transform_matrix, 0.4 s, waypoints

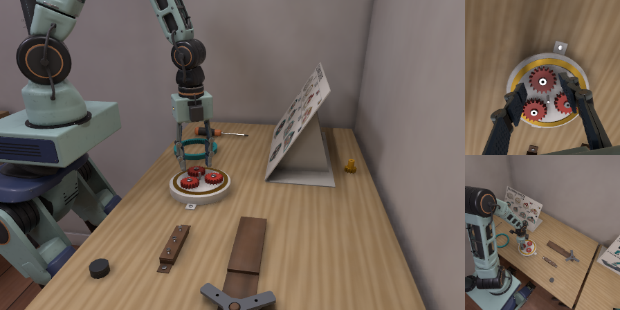R 344 93 71, 0 0 -100, 86 51 0, 58. Base. Camera 600 -701 466, -17 89 -42, 98 19 -1
matrix: -0.509 0.861 -0.001 0.344 0.861 0.509 0.004 0.093 0.004 0.002 -1.000 0.071; gripper: 0.058
base: 0.000 0.000 0.000

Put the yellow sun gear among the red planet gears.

matrix: -0.177 0.984 -0.031 0.462 0.948 0.179 0.263 0.036 0.265 0.018 -0.964 0.107; gripper: 0.032
